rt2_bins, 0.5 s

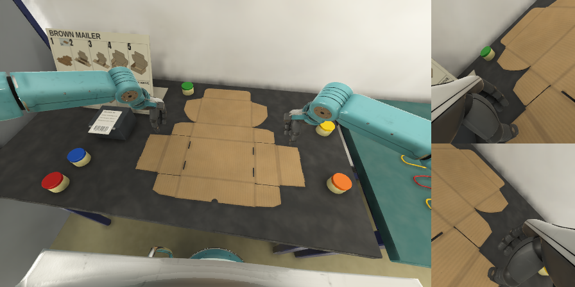R 531 -230 883, -21 1 -98, 98 -5 -21, 36, tips 15 22 124, 21 73 125, 4 73 125. L 555 240 885, -21 1 -98, -98 5 21, 37, tips 15 -21 124, 21 -73 125, 4 -73 125. Base. Head 4 54. Camera 136 5 1367, 58 4 -81, 7 -100 0

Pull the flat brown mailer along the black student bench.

0 124 129 96 128 128 128 158 128 128 128 128 128 128 128 128 128 123 129 95 128 128 128 156 128 128 128 128 128 128 128 128 128 128 128 128 128 128
